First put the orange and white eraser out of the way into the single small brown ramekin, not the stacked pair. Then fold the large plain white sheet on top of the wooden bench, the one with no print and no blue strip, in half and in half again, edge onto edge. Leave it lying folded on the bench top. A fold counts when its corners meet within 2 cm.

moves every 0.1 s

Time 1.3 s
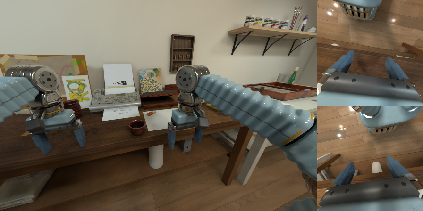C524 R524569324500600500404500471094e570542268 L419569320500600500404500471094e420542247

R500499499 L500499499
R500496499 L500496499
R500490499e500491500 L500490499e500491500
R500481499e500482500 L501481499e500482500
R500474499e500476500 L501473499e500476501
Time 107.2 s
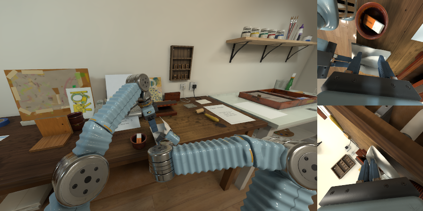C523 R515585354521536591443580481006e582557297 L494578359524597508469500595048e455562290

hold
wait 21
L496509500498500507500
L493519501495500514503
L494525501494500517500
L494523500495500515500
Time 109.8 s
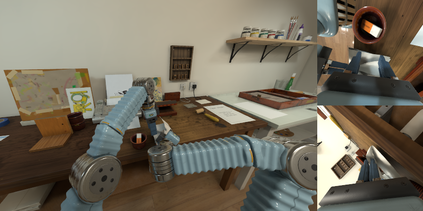C523 R515585354521536591443580481006e582557297 L493585360511599503469501595051e462568294

L496520499497500512500
R499499499 L498518499498500508500
R499500499501500498500 L500516499499500505500
R498502499502500496500 L500514499499500503500
R498502498502500495500 L499513499
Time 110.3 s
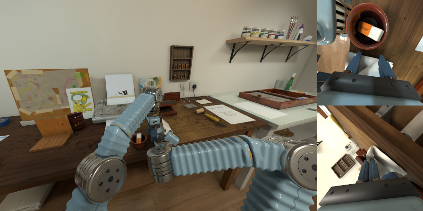C523 R515586354522535591444581482006e581556296 L492594360497600499469500595051e463568294

R498502498501500496510 L499513499
R499501498501500497504 L499508499
R499500499500500499513
hold
R499498499500500500500
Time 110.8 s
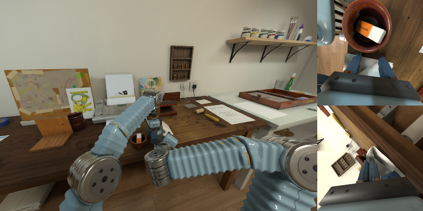C523 R515587354523533592448584483006e579554294 L492597360497600499469500595051e461566293

R500498499
hold
hold
R499498497
R497495490
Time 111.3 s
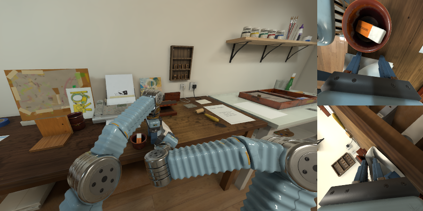C523 R515587353523533592448584483019e579554294 L492597360497600499469500595051e461566293

R494492482
R493490477
R493490476
R494491477
R494491478
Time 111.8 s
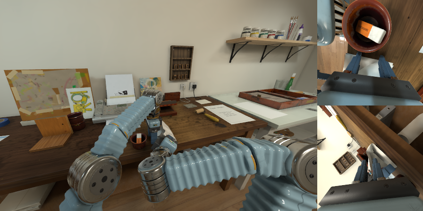C523 R512583343523532592448584483019e577552292 L492597360497600499469500595051e461566293

R496494485
R498496493
hold
hold
hold
R506495502494492501500
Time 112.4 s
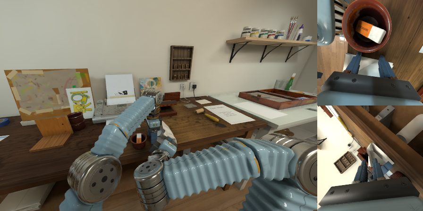C523 R511582340523533592448584483019e576551291 L492597360497600499469500595051e461566293

R514491504487485503500e544544538
R521490507483481505500e552553534
R520488505484480505500e546547517
R519488505485479505500e539543510
R518488505485480504500e532536503
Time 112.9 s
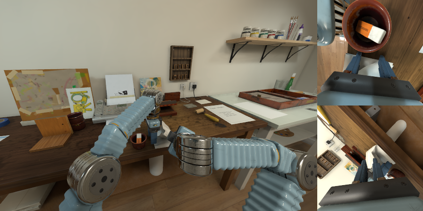C523 R519578342493556583453572448019e597573304 L492597360497600499469500595051e461566293

R517489507485480504500e525531501
R515491509484481504500e519524499
R514492512484480505500e514520500
R512493514484480505500e509514501
R511494517484480504500e504507500
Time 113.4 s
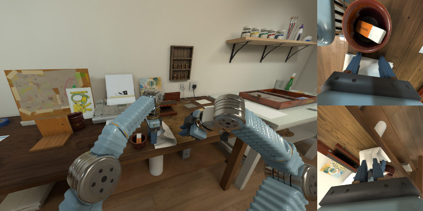C523 R527574348463574557473550418019e606585305 L492597360497600499469500595051e461566293

R509495519484479504500e499499500
R507495521484480504500e494494502
R505496522485481505500e489490507
R501497522486482504500e483487511
R497498522486483504517e477486516
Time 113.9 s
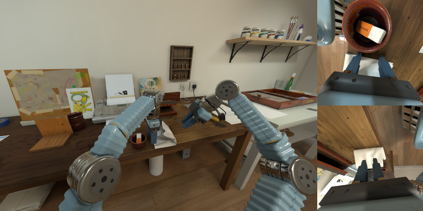C523 R530573357445581522498526403019e602582307 L492597360497600499469500595051e461566293

R488499523487483504500e468491528
R479500525487483504524e459497537
R470502525488484504500e451498541
R468503522489487503500e450497534
R477502513494492501500
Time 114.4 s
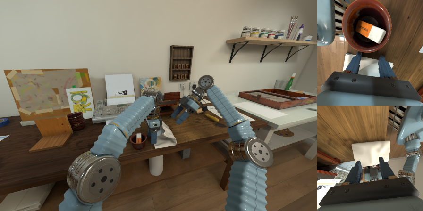C523 R520574370438577483528502404051e581578323 L492597360497600499469500595051e461566293

R490500504498497500500
hold
L500502499
hold
hold
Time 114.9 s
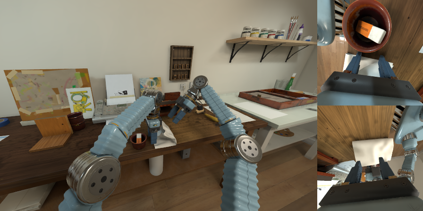C523 R518574372439577480531500405051e577578325 L492597360497600499469500595051e461566293

R493507500500503500497
R487516501500505499500
R484521500501506499500
R484519500501505499497
R485516499501504498500
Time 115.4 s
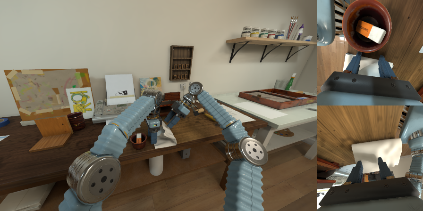C523 R511582372439578485524500403045e582580324 L492597360497600499469500595051e461566293

R486514498
R488512496501501498500
R490512496500500498500
R491511496
R493511497
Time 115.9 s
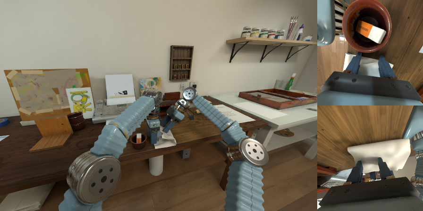C523 R506589371441580486523500403045e583582324 L492597360497600499469500595051e461566293

R495511497
R497511498
R498512499
R499510499
R499508499
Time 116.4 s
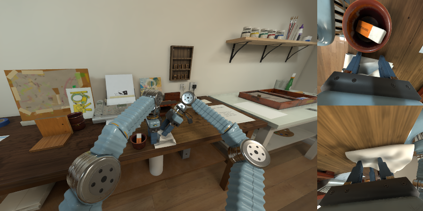C523 R505594370441579486523500403044e585584324 L492597360497600499469500595051e461566293

hold
hold
hold
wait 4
R500500500
R501499500
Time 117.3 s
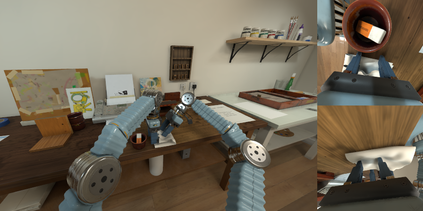C523 R505594370441579486523500403045e586584324 L492597360497600499469500595051e461566293

R503499500
R506499501
R508499501
R509499502e503503500
R509499502e503503500
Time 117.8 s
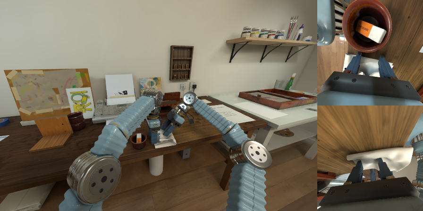C523 R508594371440579486523500403045e587584324 L492597360497600499469500595051e461566293

R508500501e502503500
R506501501e502502499
R504501500e501501500
R503500500501500498500e500500501
hold
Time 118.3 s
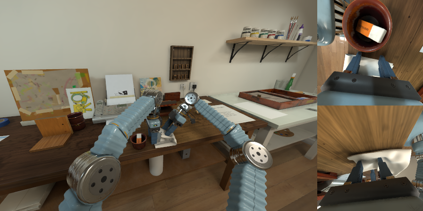C523 R509594372440579486522500403045e588585324 L492597360497600499469500595051e461566293

hold
hold
hold
R501494499
R501487499
R503482499
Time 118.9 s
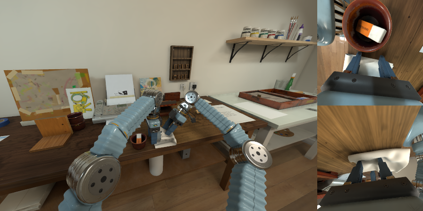C523 R510592372441580487522500403045e587584324 L492598360497600499469500595051e461566293

R506481500
R510483501
R514487501
R518494502
R522501502
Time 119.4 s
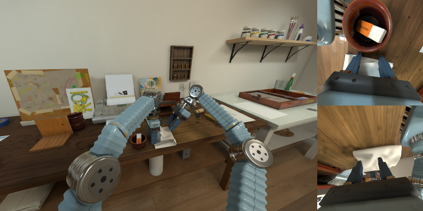C523 R516586372441580487522501403045e586581322 L492598360497600499469500595051e461566293

R523504503
R522505502
R514503501
hold
hold
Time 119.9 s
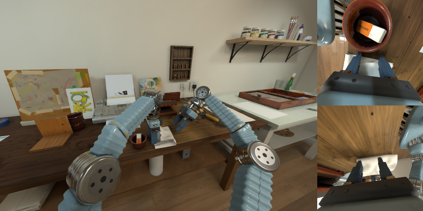C523 R524588374441580487522501403045e589583320 L492598360497600499469500595051e460566292

hold
R494501499
R488504499
R483506499e496506507
R484505499
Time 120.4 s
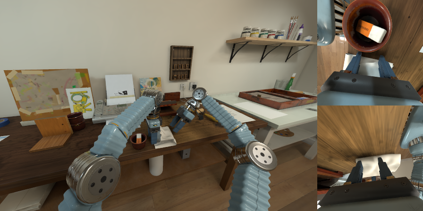C523 R520590374441580487523500403045e589583322 L492597360497600499469500595051e461566293

R486503499
R489501498
R490501497
R491500497
R491500497
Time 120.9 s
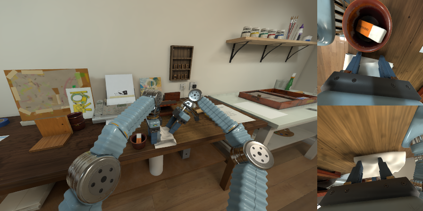C523 R514591373441580487522500403045e587584323 L492597360497600499469500595051e461566293

R492501497
R492501498
R491502498
R491502497
R491502497
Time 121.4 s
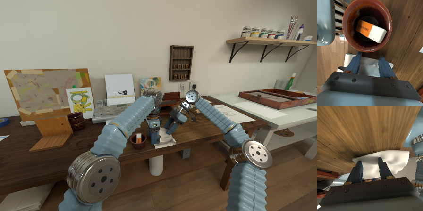C523 R511593372441580487523500403045e587584323 L492597360497600499469500595051e461566293

hold
hold
hold
L501491500501500497500
L502479501502500493500
L500468500504500488500
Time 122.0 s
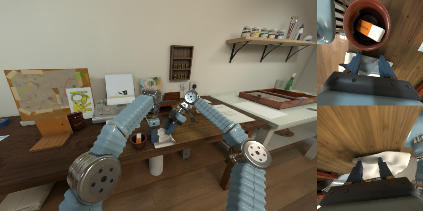C523 R510593372442580487523500403045e586584323 L492596360499600500469500595051e461566293

L497465498505500486500
L492464496505500484500
L491466495505500485500
L492477496503500490500
hold
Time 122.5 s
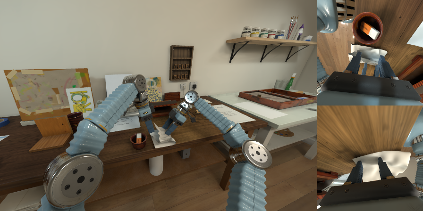C523 R510593372441580487522500403045e587584323 L490579359524597508469500595051e452560289

hold
L500499499
hold
hold
hold
L509494504502500493534
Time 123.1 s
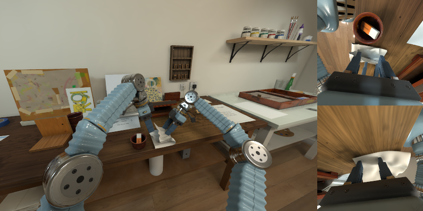C523 R510593372441580487522500403045e587584323 L490578359524597508469500595051e452561289

L520491510504500487540
L526493512505499486540
L525498510504499489526
L522504507503500492500
L518509505
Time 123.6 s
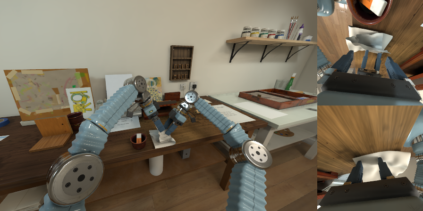C523 R510593372441580487522500403045e587584323 L502578365542590514469500595094e452562290

L509513502500500501500
L501515499499500505500
L494516497498500508500
L492515496497500509500
L492513497497500508500
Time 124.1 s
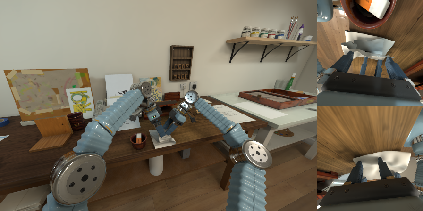C523 R510593372441580487522500403045e587584323 L502585364534593511469500595094e453562291

L494512497498500507500
L494511497498500506500
L496510497498500506500
L496510498499500505500
L497509498499500504500
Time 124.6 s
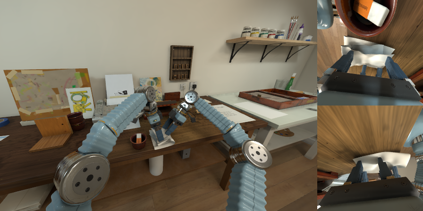C523 R510593372441580487522500403045e587584323 L500592364523597508469500595094e455563291

L497508498499500503500
L498508498499500503500
hold
L499503499
L499501500500500501500
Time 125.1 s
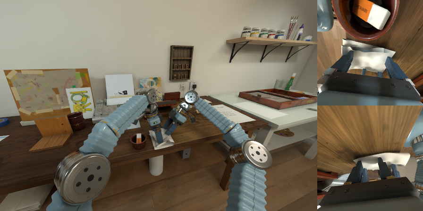C523 R510593372441580487522500403045e587584323 L499594363520598506469501595094e455563291

hold
hold
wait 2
L500496499501500500500
L500493499501500499500
L501490499
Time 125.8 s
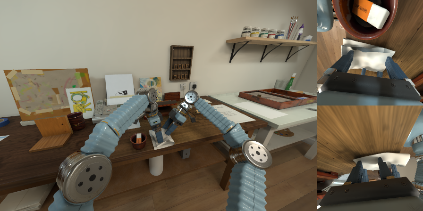C523 R510593372441580487522500403045e587584323 L499594364520598506469500595094e456564292

L501490498501500499492
L502492494
L502495488500500500492
L503497485500500500492
L503498484500500501500
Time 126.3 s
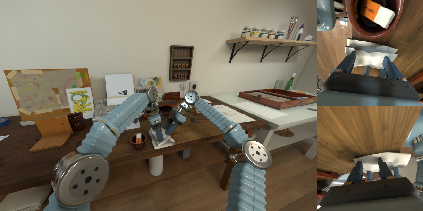C523 R510593372441580487522500403045e587584323 L500591360521598507468500595078e455561289

L502498484500500501492
L502498485
L500497490500500500492
L500498495
L499499498499500500492
